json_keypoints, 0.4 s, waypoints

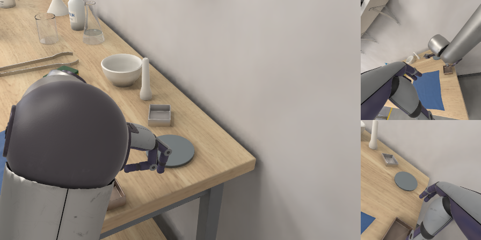R 504 -311 67, 0 0 -100, 47 -88 0, 98, tips 17 -6 137, 28 108 138, 5 109 138, -11 31 88. L 391 -28 286, 0 0 -100, -86 50 0, 106, tips 17 12 136, 28 -115 137, 6 -116 138, -18 -116 134. Camera -70 -374 606, 82 -4 -58, -2 -100 4
{"right": {"points": [503.8, -311.5, 187.3, 476.2, -259.4, 67.4, 531.2, -363.2, 67.1], "thumb": [16.6, -5.6, 137.1], "index": [27.7, 108.3, 138.2], "middle": [5.5, 108.6, 137.8], "ring": [-10.9, 31.0, 88.3]}, "left": {"points": [391.5, -28.0, 405.6, 337.2, 3.7, 285.6, 445.7, -59.6, 285.6], "thumb": [16.5, 12.1, 135.8], "index": [28.4, -114.9, 137.3], "middle": [5.5, -115.6, 137.8], "ring": [-17.6, -116.0, 133.8]}}

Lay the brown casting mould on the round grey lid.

{"right": {"points": [489.6, -259.4, 176.6, 461.9, -207.1, 56.7, 517.0, -311.1, 56.4], "thumb": [16.8, -6.0, 136.6], "index": [27.9, 108.2, 138.3], "middle": [5.5, 109.1, 137.8], "ring": [-10.9, 30.4, 87.8]}, "left": {"points": [391.5, -28.0, 405.5, 337.2, 3.6, 285.5, 445.7, -59.7, 285.5]}}
